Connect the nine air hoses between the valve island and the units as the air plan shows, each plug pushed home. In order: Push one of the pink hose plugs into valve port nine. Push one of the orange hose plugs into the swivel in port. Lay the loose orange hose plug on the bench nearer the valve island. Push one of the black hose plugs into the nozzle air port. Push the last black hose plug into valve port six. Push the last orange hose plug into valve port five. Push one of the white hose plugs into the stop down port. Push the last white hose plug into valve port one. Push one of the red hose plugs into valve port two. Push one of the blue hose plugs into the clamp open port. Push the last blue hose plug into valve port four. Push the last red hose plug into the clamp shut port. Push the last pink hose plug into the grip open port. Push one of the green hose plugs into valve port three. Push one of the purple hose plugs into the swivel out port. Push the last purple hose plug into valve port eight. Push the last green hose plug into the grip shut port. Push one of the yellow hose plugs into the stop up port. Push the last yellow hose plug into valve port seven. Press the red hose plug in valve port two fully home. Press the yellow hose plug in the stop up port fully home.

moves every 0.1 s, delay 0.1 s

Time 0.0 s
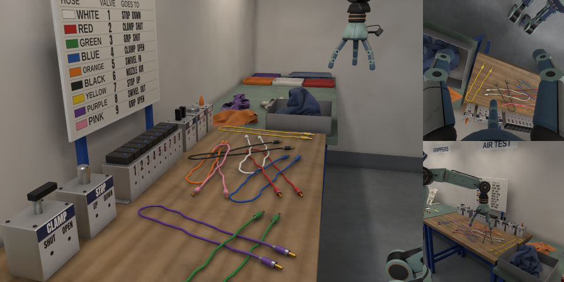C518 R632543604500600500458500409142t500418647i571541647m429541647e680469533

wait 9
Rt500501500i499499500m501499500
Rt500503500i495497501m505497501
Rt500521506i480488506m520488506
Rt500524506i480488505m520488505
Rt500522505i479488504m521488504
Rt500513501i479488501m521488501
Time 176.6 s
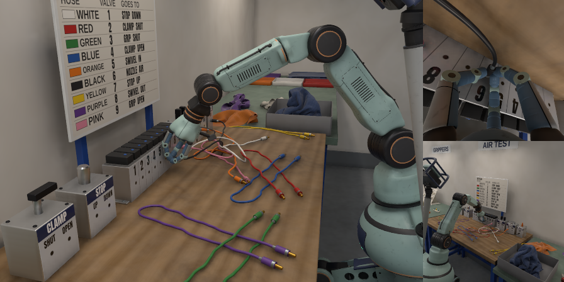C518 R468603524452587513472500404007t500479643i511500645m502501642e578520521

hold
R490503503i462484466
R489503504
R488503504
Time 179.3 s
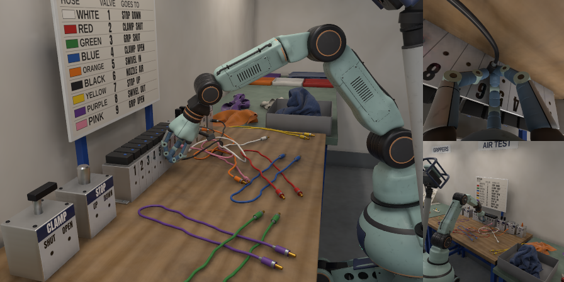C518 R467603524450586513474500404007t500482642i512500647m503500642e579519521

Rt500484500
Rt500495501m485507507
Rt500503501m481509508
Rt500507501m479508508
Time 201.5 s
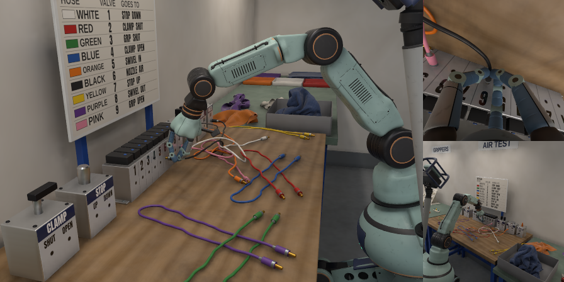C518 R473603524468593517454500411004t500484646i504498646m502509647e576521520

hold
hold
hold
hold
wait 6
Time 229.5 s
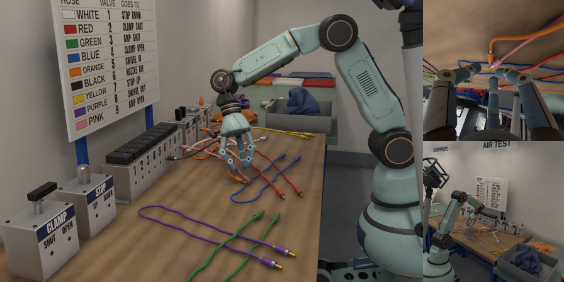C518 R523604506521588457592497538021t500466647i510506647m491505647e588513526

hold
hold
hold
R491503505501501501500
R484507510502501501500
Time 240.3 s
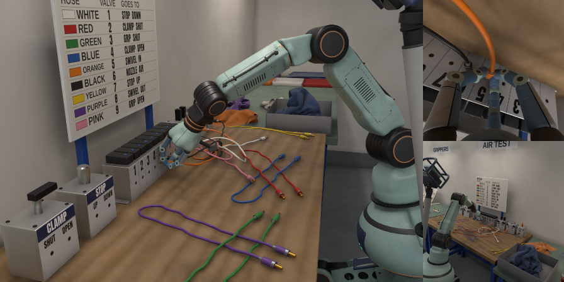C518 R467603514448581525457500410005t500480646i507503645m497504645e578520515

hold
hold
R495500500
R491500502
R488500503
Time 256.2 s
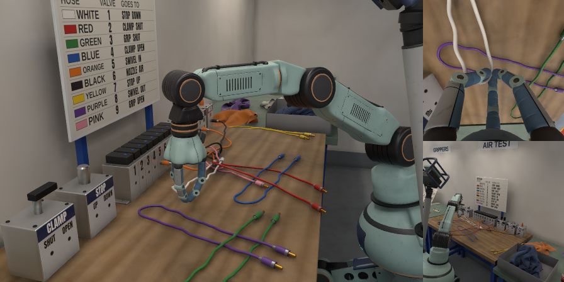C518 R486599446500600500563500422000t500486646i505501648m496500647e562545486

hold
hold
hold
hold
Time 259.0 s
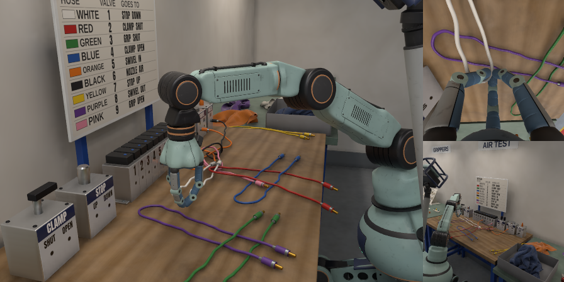C518 R484599440500600500563500422000t500486646i505501648m496500647e561543480

R504500512 B500513500
R504499513 B500514500
R504499514 B500515500
R505500514 B500515500
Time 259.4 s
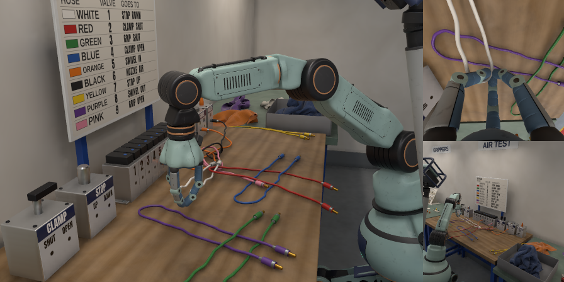C518 R484599440500600500563500422000t500486646i505501648m496500647e562537479

R505500515 B500515500
R505500515 B500516500
R505500515 B500516500
R505499515 B500517500
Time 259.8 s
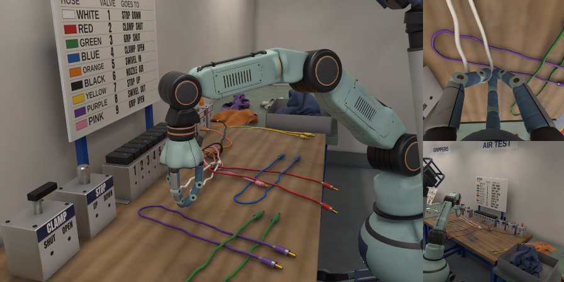C518 R484599440500600500563500422000t500486646i505501648m496500647e563532477

R505499517 B500517500
R504500516 B500517500
R505500516 B500517500
R505500517 B500517500
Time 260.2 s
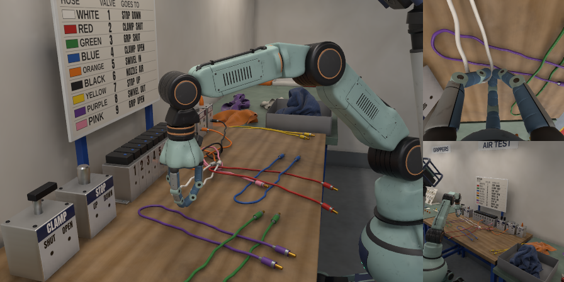C518 R484599440500600500563500422000t500486646i505501648m496500647e563527474

R505500516 B500517500
R505500516 B500516500
R504499515 B500516500
R504499515 B500516500
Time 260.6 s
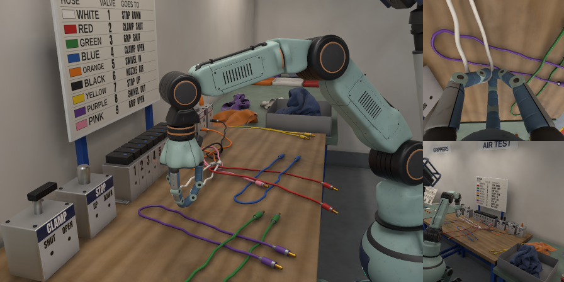C518 R484599440500600500563500422000t500486646i505501648m496500647e564524472

R505500514 B500515500
R504500514 B500514500
R504500514 B500514500
R504499512 B500514500
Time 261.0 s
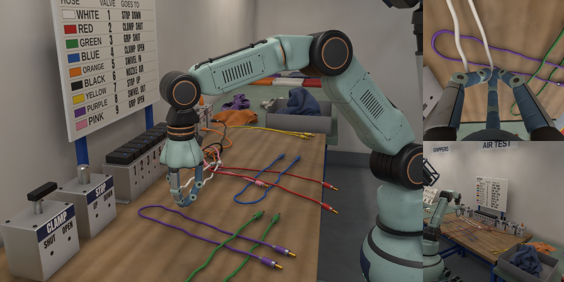C518 R484599440500600500563500422000t500486646i505501648m496500647e565522469

R504500511 B500513500
R503500511 B500511500
R503500510 B500510500
R503499509 B500510500
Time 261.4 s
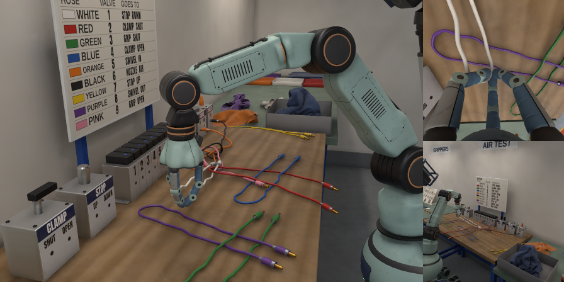C518 R484599440500600500563500422000t500486646i505501648m496500647e565520466

R502500508 B500509500
R502500507 B500507500
R502500506 B500506500
R502499505 B500505500
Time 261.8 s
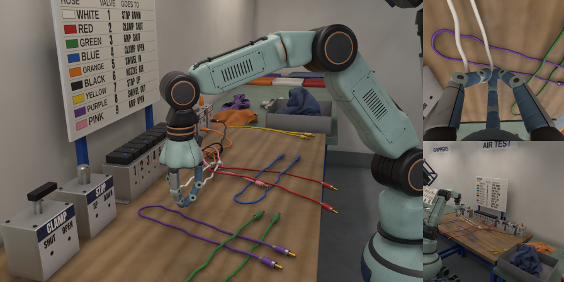C518 R484599440500600500563500422000t500486646i505501648m496500647e565518464

R501500503 B500504500
R501500502 B500503500
hold
R500500500
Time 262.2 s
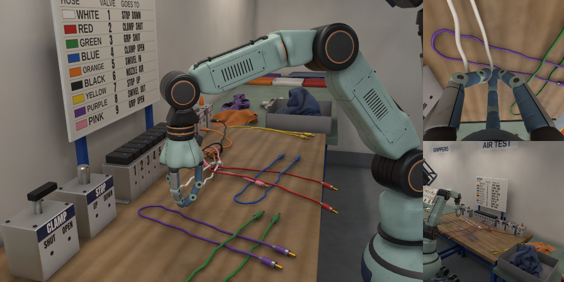C518 R484599440500600500563500422000t500486646i505501648m496500647e566518463

hold
hold
R500500500
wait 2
R488501495497500504500
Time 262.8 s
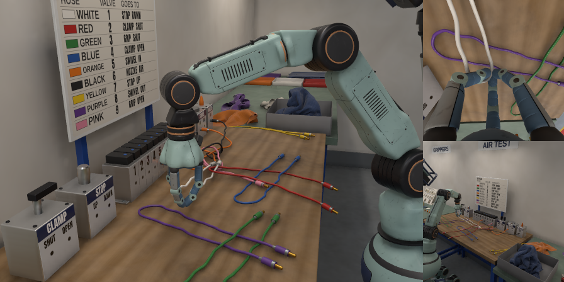C518 R484599440500600500563500422000t500486646i505501648m496500647e566518463

R476502490495500507500
R471502488494500508500
R470502488493500509500
R471502489493500509500
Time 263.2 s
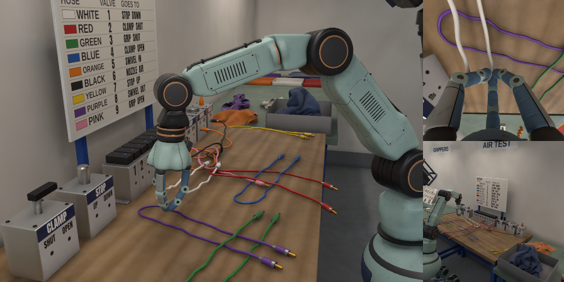C518 R474599435491599492563500422000t500486646i505501648m496500647e563520463

R472502488493500509500
R477502483494500508500
R482502478494500508500
R485502475495500507500
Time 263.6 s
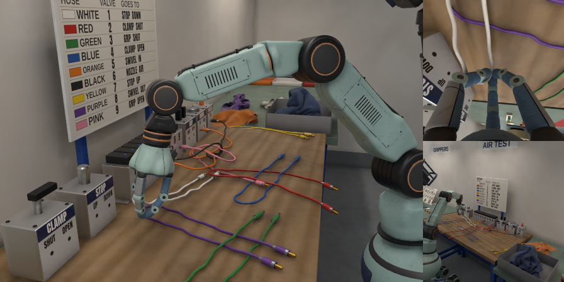C518 R462600427478596482563500422000t500486646i505501648m496500647e558525461

R485501476495500507500
R485502476495500507500
R486502476495500507500
R485501476494500507500
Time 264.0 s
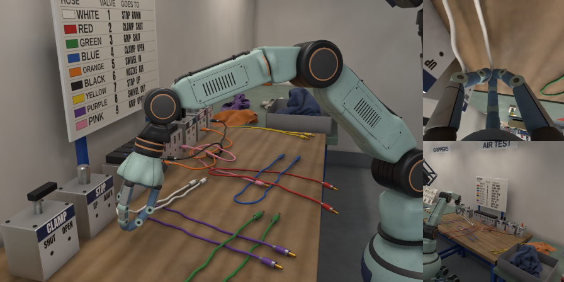C518 R456601418470592476563500422000t500486646i505501648m496500647e556527459

R486502478495500506500
R492502486497500504500
hold
R500499500
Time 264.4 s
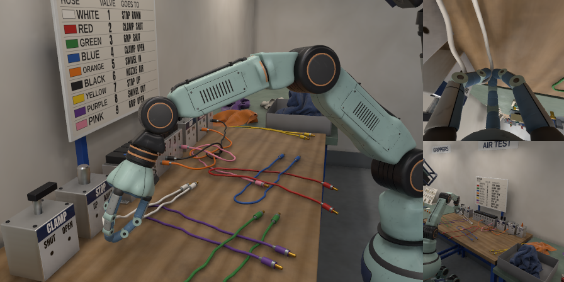C518 R451601410464588471563500422000t500486646i505501648m496500647e554529456

hold
R501501499
R508504496502503496500
R515508493505506492500
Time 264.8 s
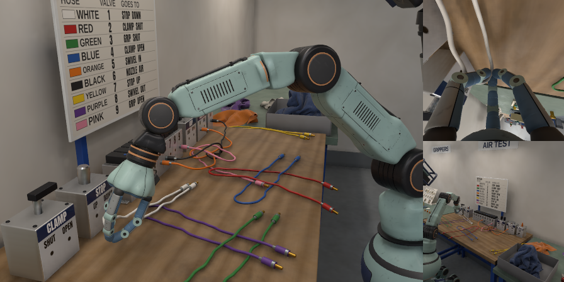C518 R453602409465589472562500421000t500486646i505501648m496500647e554529456

R517510490506508491500
R518511490506508491500
R518511490506507491500
R517510491506507492500
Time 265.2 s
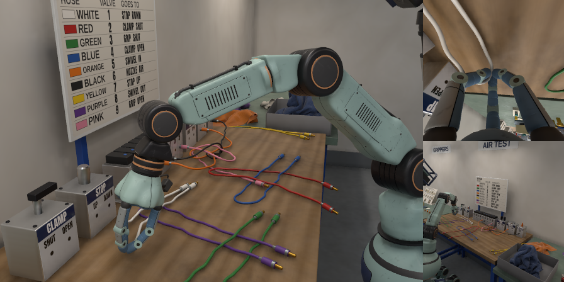C518 R460606406473595483553499415000t500486646i505501648m496500647e554530452

R510506494504505495500
hold
R500500500500500499500
hold
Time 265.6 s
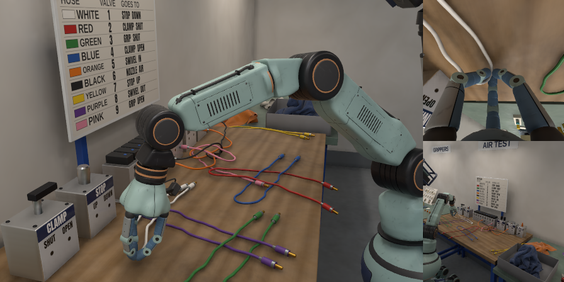C518 R463608404479597488548500412000t500486646i505501648m496500647e553532449

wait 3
R501500500
R501500499
R501500499
hold
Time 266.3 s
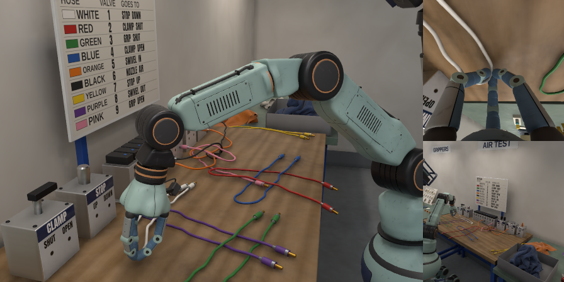C518 R463608404479597488548500412000t500486646i505501648m496500647e553532449

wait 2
Rt500513492i472486477m526487478
Rt500483501i506505500m493506501
Rt500474505i507506501
Rt500471505i507507500m493507500
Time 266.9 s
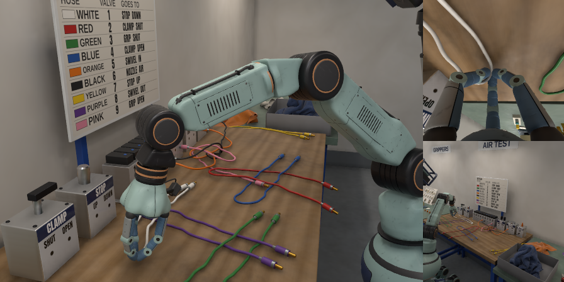C518 R464608404479597488548500412007t500479646i507502647m494501647e553532449

Rt500471502i508506500m492506500
Rt500476498i509505500m491506500
Rt500478496i511506501m489506501
Ri513507502m488507502
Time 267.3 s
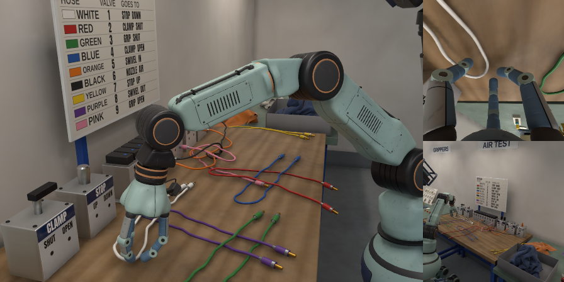C518 R464608404479597488548500412046t500443649i517510648m485509647e553532449

Ri513508501m487508501
Ri513508500m487508501
Ri513508500m487508500
Ri514508499m486508500
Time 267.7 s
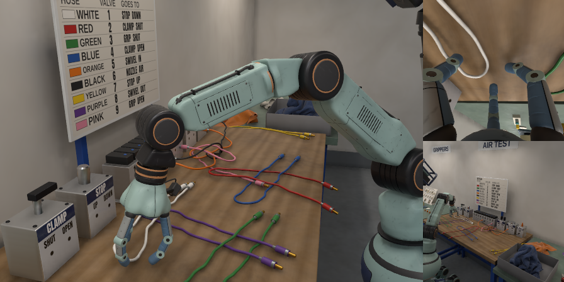C518 R464608404479597488548500412076t500433647i531518649m470518649e553532449

R500498500i514508499m486508499
R500485500i514508498m486508498
R500471500m488507498
R500463500
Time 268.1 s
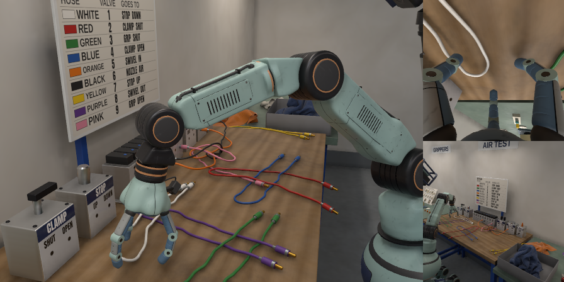C518 R464604404479597488548500412101t500433647i548528648m454527648e554530449

R499461500m496502499
R499463500
R500467500
R500481500
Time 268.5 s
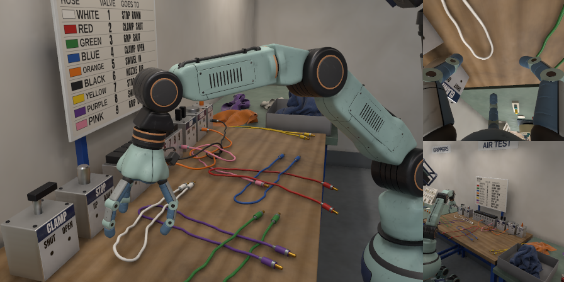C518 R464588404479597488548500412108t500433647i551530647m448530647e555530448

R500494500
hold
hold
Rt500512500i491495500m509494500
Rt500532500i483490500m517490500
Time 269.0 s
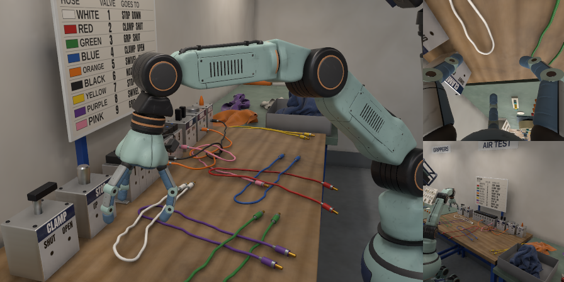C518 R464584404479597488548500412108t500433647i551530647m449530647e555530448

Rt500530500i489493503m509495504
Rt500520499i491495503m508496504
Ri491495502m508495503
Ri488493501m513493501
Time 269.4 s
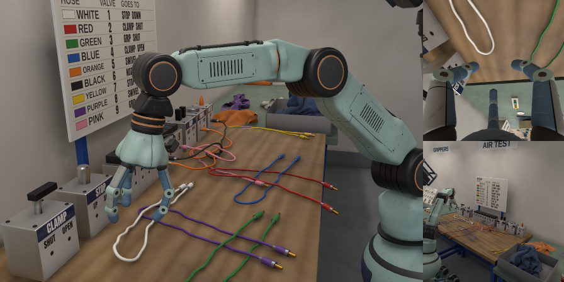C518 R464585404479597488548500412067t500465647i537522650m461523650e555530448

Rt500501500i487492500m514492500
Ri487492499m514492499
Ri486492498m514492498
Ri486492497m514492497
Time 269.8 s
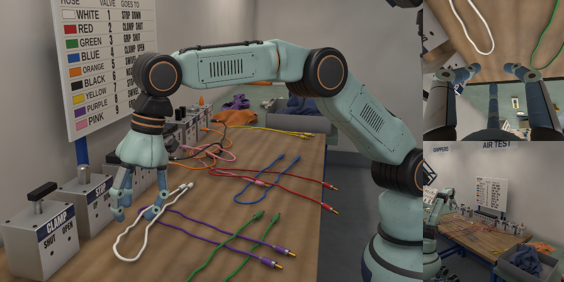C518 R464585404479597488548500412042t500466646i522513650m477513650e555530448

Rm513493496
Rm509495497
R500499501
R501497507500503500500
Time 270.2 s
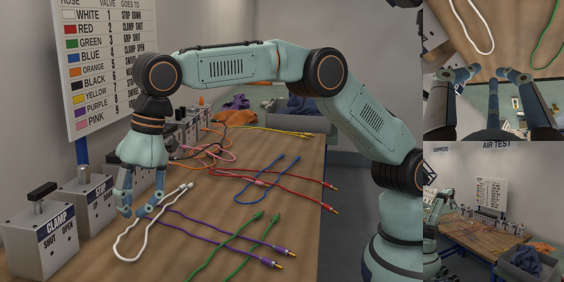C518 R464585404479597488548500412022t500466646i511506647m491506647e555530448

R502495516500509501500
R504496528499521502500
R505500537499532502500
R505502542499538503500
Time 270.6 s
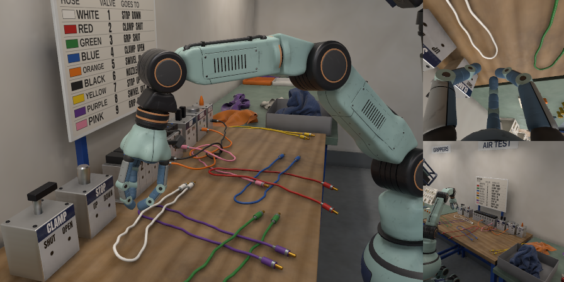C518 R465583413475596493527500404021t500466646i510506647m492505646e561523454

R505504541499539503500
R505505540500540503500
R504506540501541503500
R503506539502541503500
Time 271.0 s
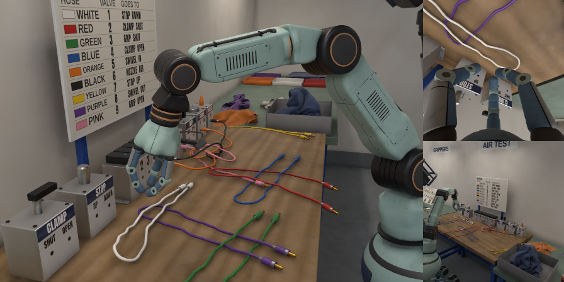C518 R467585432470595508469498405021t500466646i510506647m492505646e566519459

R503507540502542503500
R504508540502541502500
R504509541503542502500
R503509541504541502500
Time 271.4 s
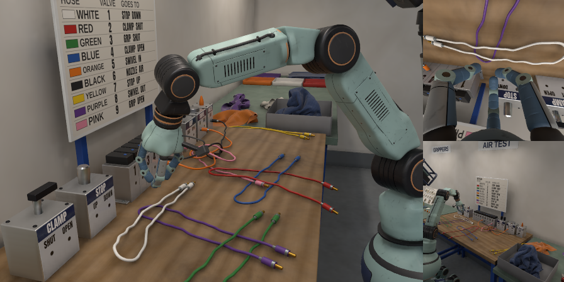C518 R468588450478594527419498441021t500466646i510506647m492505646e563520460

R503510542504541502500
R504510543504541501500
R504511543504541500500
R504514544504541500500
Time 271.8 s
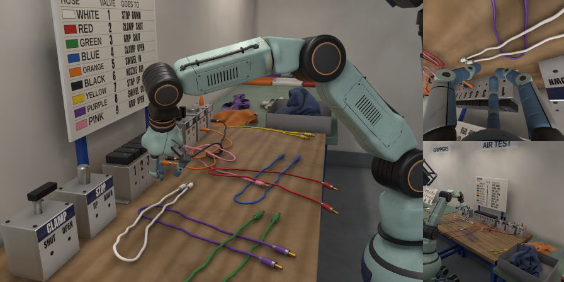C518 R470592469497592540400498499021t500466646i510506647m492505646e555527463

R505516545504540500500
R505517544503535499500
R505519539503529499500
R503518526502517499500
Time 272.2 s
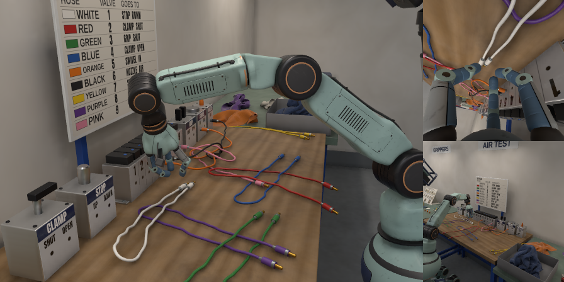C518 R473599488521590539415497553021t500466646i510506647m492505646e545538470

R502513513501506499500
R501507505
hold
hold
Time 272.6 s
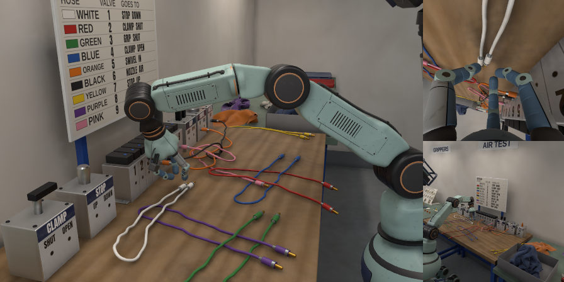C518 R474604493526589538421497561021t500466646i510506647m492505646e544540471

hold
hold
R493503489501496500500
R486507477502492500500
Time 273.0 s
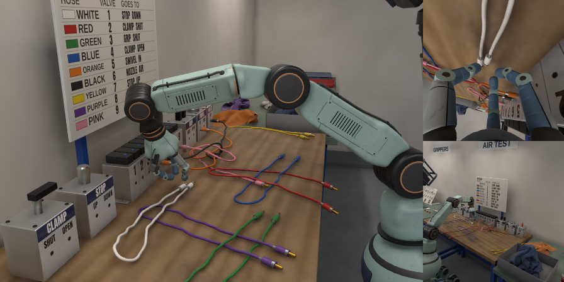C518 R474604493526589538420497560021t500466646i510506647m492505646e544540471

R483509472502491499500
R485509474501491499500
R491512485
R497514495501498500500
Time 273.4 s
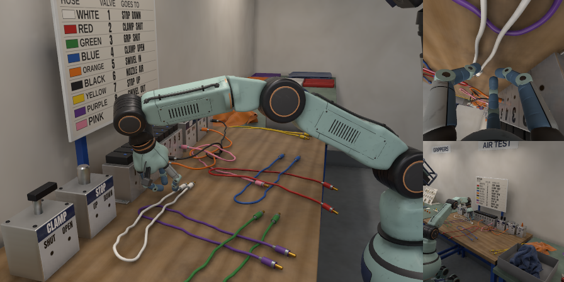C518 R467609482521588543413497550021t500466646i510506647m492505646e539548464

R499512500
R500506500
R504502504
R507501507
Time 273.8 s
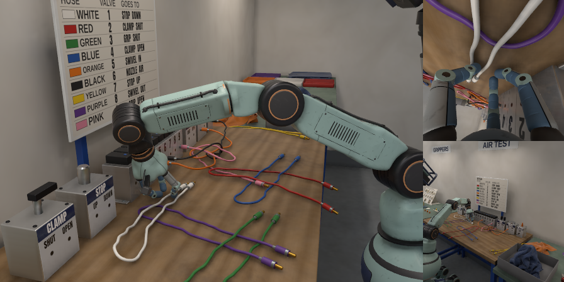C518 R467612482521587544413496549020t500466646i508506646m492505646e540548464

R508500508i504501501
R508500508i505501502
R508500509i506501502
R507501509i506502503
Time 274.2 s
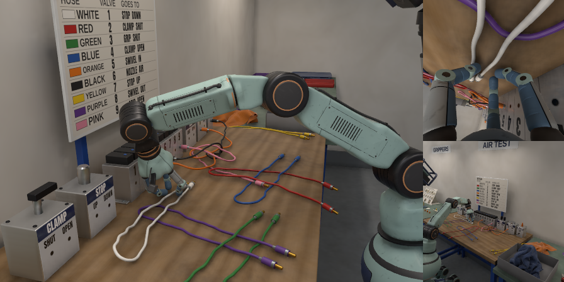C518 R471612486521587544413496549021t500466646i510505646m492505646e542543466

R507501509i506502503
R507502509
R506502510i506503503
R506502511i505503503
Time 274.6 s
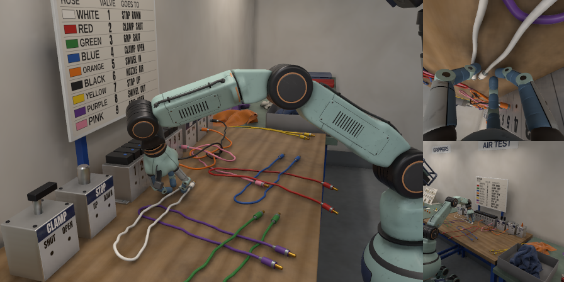C518 R473612489521587544413496549021t500466646i511505646m492505646e545539468

R505502511i504504503
R504502510i504504504
R503502507
hold
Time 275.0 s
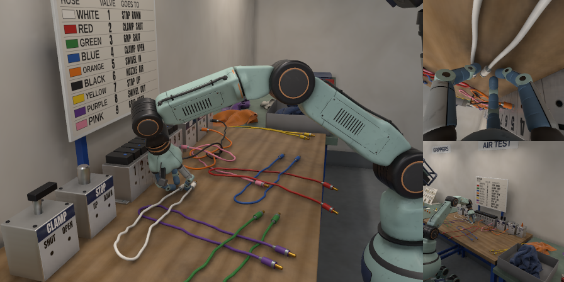C518 R475612493521587544413496549021t500466646i509507647m492505646e546537470

Ri505502502
Ri506501501
Ri507500500
Ri508500500
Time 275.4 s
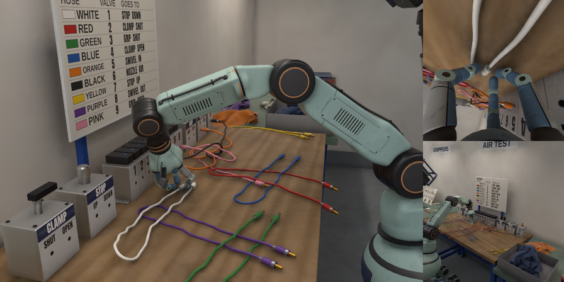C518 R475612493521587544413496549021t500466646i510507647m492505646e546537470

Ri507499500
Ri507499501
Ri505499503
Ri501498503
